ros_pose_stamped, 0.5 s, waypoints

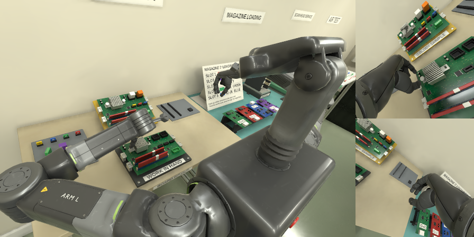R 412 -331 251, 0 0 -100, 100 0 0, 15, tips 15 32 125, 24 61 126, 6 62 125, -10 41 66, -22 39 59. L 447 108 90, 5 0 -100, -100 0 -5, 13, tips 15 -28 124, 15 -67 125, 6 -43 73, -10 -40 63, -22 -39 58. Camera -52 347 638, 58 -56 -59, -59 -79 16
right_pose: {position: {x: 0.4122, y: -0.3308, z: 0.2506}, orientation: {x: -0.706, y: -0.708, z: 0.002, w: 0.001}}
right_gripper: {position: 0.0146}
right_thumb: {thumb_x: 0.0152, thumb_y: 0.0319, thumb_z: 0.1247}
right_index: {index_x: 0.0236, index_y: 0.0612, index_z: 0.1257}
right_middle: {middle_x: 0.0063, middle_y: 0.0616, middle_z: 0.1251}
right_ring: {ring_x: -0.0101, ring_y: 0.0406, ring_z: 0.0655}
right_little: {little_x: -0.0216, little_y: 0.0394, little_z: 0.0594}
left_pose: {position: {x: 0.4473, y: 0.1084, z: 0.0903}, orientation: {x: -0.706, y: 0.708, z: -0.018, w: 0.019}}
left_gripper: {position: 0.0127}
left_thumb: {thumb_x: 0.0147, thumb_y: -0.0275, thumb_z: 0.1239}
left_index: {index_x: 0.0153, index_y: -0.0669, index_z: 0.1253}
left_middle: {middle_x: 0.0060, middle_y: -0.0435, middle_z: 0.0730}
left_ring: {ring_x: -0.0099, ring_y: -0.0403, ring_z: 0.0630}
left_little: {little_x: -0.0216, little_y: -0.0393, little_z: 0.0584}

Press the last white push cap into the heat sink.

right_pose: {position: {x: 0.4119, y: -0.3293, z: 0.2511}, orientation: {x: -0.706, y: -0.708, z: 0.002, w: 0.001}}
right_thumb: {thumb_x: 0.0152, thumb_y: 0.0313, thumb_z: 0.1247}
right_index: {index_x: 0.0243, index_y: 0.0610, index_z: 0.1257}
right_middle: {middle_x: 0.0063, middle_y: 0.0618, middle_z: 0.1251}
right_ring: {ring_x: -0.0101, ring_y: 0.0406, ring_z: 0.0651}
right_little: {little_x: -0.0211, little_y: 0.0390, little_z: 0.0595}
left_pose: {position: {x: 0.5198, y: 0.2828, z: 0.1132}, orientation: {x: -0.581, y: 0.814, z: -0.017, w: 0.015}}
left_gripper: {position: 0.0126}
left_thumb: {thumb_x: 0.0145, thumb_y: -0.0280, thumb_z: 0.1239}
left_index: {index_x: 0.0152, index_y: -0.0666, index_z: 0.1252}
left_middle: {middle_x: 0.0058, middle_y: -0.0437, middle_z: 0.0738}
left_ring: {ring_x: -0.0099, ring_y: -0.0403, ring_z: 0.0650}
left_little: {little_x: -0.0214, little_y: -0.0396, little_z: 0.0589}
